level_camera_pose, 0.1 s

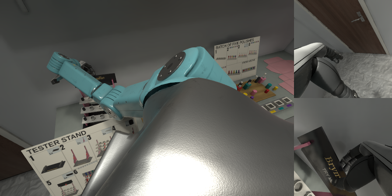R -297 488 563, 38 91 16, -26 -6 96, 28, tips 15 25 124, 21 69 126, 4 69 125. L -475 198 -163, 0 100 0, 95 0 -32, 96, tips 15 12 123, 21 -106 124, 4 -106 125. Base. Head -71 50. Camera 750, 0 76 65, 100 0 0
R426622391538591516474494596028t500500500i500500500m500500500 L381550209500600500595500468096t500500500i500500500m500500500 B500500500 E500500

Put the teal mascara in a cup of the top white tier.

R426621391538591516474494596029
